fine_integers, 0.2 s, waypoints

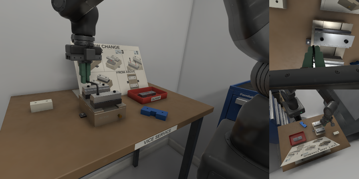R 584 179 133, 0 1 -100, -1 -100 -1, 4. Camera 133 419 265, 62 -72 -31, -74 -67 7
58413,17946,13327,-31274,190,-48,408

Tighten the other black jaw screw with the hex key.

56756,13034,12827,-29814,10050,-59,0
